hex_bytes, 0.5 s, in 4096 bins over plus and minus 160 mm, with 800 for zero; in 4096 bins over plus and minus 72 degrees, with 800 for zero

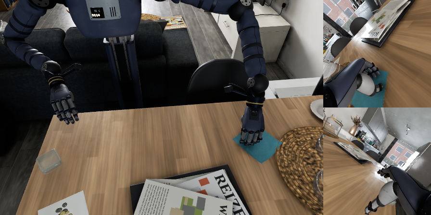R -364 621 564, 30 85 -43, 36 -52 -77, 96, tips 15 -12 123, 21 106 124, 4 106 125, -13 107 122, -28 104 102. L 305 707 506, 1 100 -1, 21 1 98, 24, tips 14 -28 124, 22 -67 125, 4 -66 125, -12 -67 122, -28 -70 109. Camera 722, -2 72 69, 100 3 0

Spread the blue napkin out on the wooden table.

8008008008008008000008008008008008008008008008008008008008008008008088048007FA8077FBBBC80280E7F8800800800800800800800800800800800800
